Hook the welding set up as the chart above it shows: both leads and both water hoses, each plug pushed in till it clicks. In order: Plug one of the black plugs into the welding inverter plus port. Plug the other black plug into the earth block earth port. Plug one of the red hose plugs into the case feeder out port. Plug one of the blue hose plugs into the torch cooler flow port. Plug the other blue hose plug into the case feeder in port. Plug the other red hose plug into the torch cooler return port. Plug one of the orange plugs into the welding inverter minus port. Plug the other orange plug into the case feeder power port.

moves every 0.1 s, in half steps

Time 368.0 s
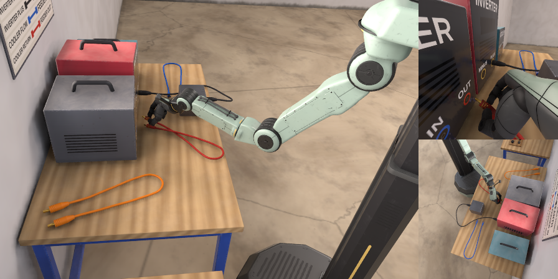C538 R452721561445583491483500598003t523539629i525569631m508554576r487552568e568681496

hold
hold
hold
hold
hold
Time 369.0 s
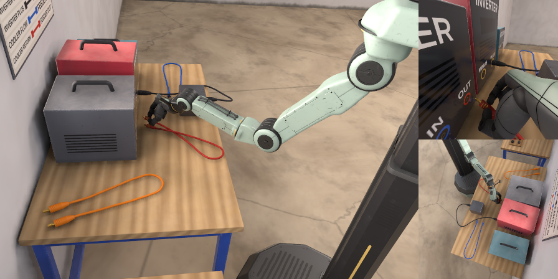C538 R452721560445583490482500598003t523539628i525569631m508554576r487552568e568681496

R495500497499496496500
R490500498500496494500
R489500499502494493500
R489500499502494493500
R490502498502496493500
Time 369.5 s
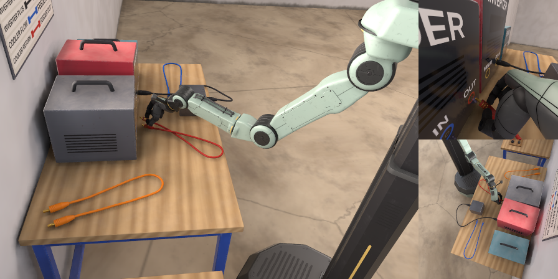C538 R449722560451586489478500598003t524539628i525569631m508554576r487552568e564679497

R492500499500496494500
R494498500500498497500
R497500500
hold
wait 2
R499500498
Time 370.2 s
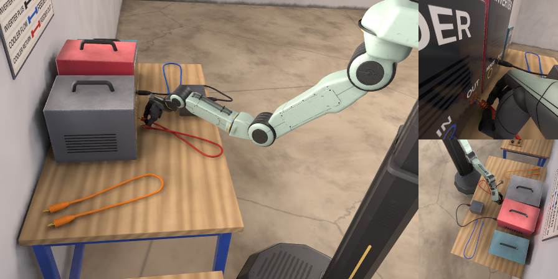C538 R448722560453587488477500597003t524539628i525569631m508554576r487552568e562677498

R497500497
R497500497
R496500498
hold
R498500501
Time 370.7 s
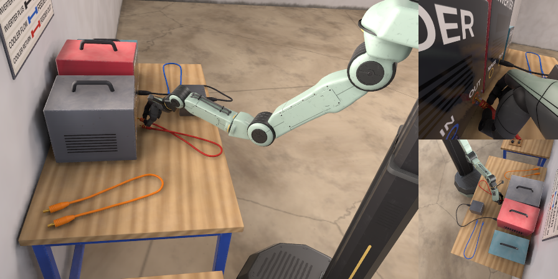C538 R447722559453587488477500597003t523539628i525569631m508554576r487552568e561677498

R498500501
hold
R497498500
hold
R497498500
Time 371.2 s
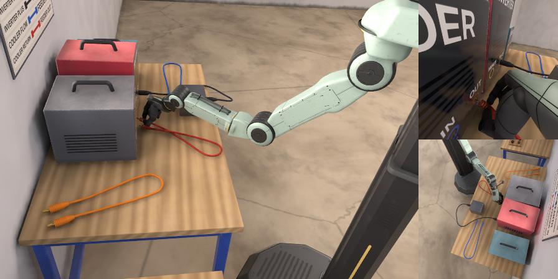C538 R447722559453587488477500597003t523539628i525569631m508554576r487552568e561676498

R497500500
R497500500
R497498500t500504499i501495497
Rt500503499
R499500498t500504499r500500499
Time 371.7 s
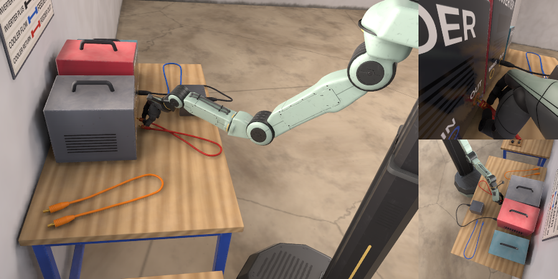C538 R446722559453587488477500597003t523539629i525568630m508554576r487552568e561676498

Rt500505498i501494497
R499500498t500507498i501493497
Rt500508497i501492496
Rt501507497i501493496
Rt501507497
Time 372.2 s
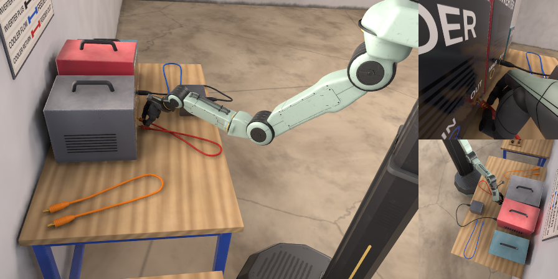C538 R446722559453587488477500597003t523539629i524568631m508554576r487552567e560676498

Rt501508496i502491495
Rt501509496
R499498498
R497494500502502499500
R496492498
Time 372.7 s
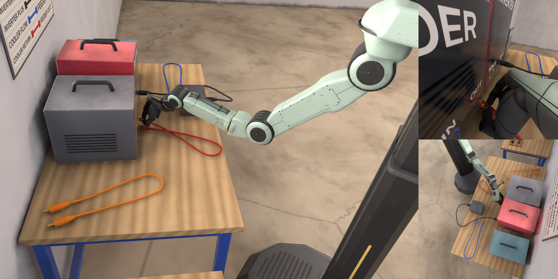C538 R446721560453588489478500598002t522540629i525568631m508554576r487552567e560676498

R496490498500502500500
R496488498
R496488498500504500500
R496490498
R496490498501502502500
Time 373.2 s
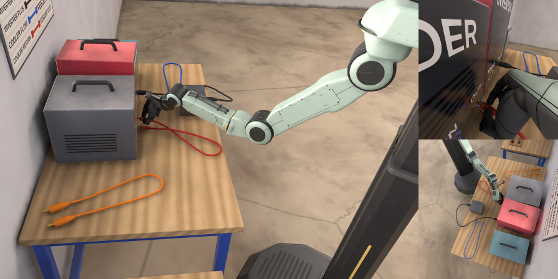C538 R446720560453588490481501598002t522540629i525569631m508554576r487552567e559675498

R496490498
hold
R497494500500500500500
hold
hold
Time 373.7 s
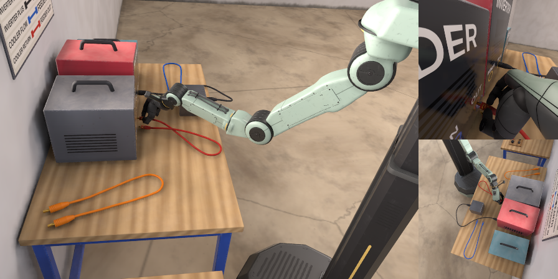C538 R446719560453588490481501598002t522540629i525568631m508554576r487552567e559675498

hold
Rt503509496i502490494
R496496498t503514493i502486491
R493494498t503515493i503485491
R492494499t503517492i503484491
R492494499
